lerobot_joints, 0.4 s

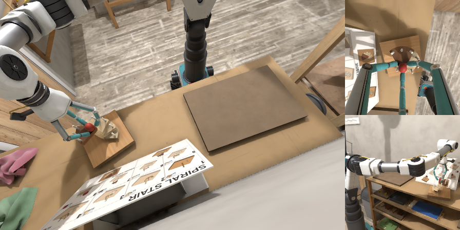R joints 104 67 -82 66 -94 104 13, 579 -526 141, -1 0 -100, -97 25 1, 33, tips 0 -23 200, 20 11 199, -20 11 199. Torso joints 259. Base. Camera 828 -222 621, -44 -2 -90, 16 98 -10
{"j1.pos": 104.1, "j2.pos": 67.4, "j3.pos": -82.3, "j4.pos": 66.1, "j5.pos": -93.6, "j6.pos": 104.3, "j7.pos": 12.9, "grip.pos": 19, "thumb_x.pos": 0.0, "thumb_y.pos": -23.4, "thumb_z.pos": 199.7, "index_x.pos": 19.7, "index_y.pos": 11.4, "index_z.pos": 199.2, "middle_x.pos": -20.2, "middle_y.pos": 11.4, "middle_z.pos": 199.2, "t1.pos": 258.6, "forward.pos": 0.0, "left.pos": 0.0, "turn_left.pos": 0.0}

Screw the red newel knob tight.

{"j1.pos": 104.4, "j2.pos": 67.5, "j3.pos": -82.9, "j4.pos": 65.9, "j5.pos": -93.2, "j6.pos": 104.0, "j7.pos": -49.4, "grip.pos": 19, "thumb_x.pos": 0.0, "thumb_y.pos": -23.4, "thumb_z.pos": 199.7, "index_x.pos": 19.8, "index_y.pos": 11.5, "index_z.pos": 199.1, "middle_x.pos": -20.4, "middle_y.pos": 11.4, "middle_z.pos": 199.2, "t1.pos": 259.5, "forward.pos": 0.0, "left.pos": 0.1, "turn_left.pos": 0.0}
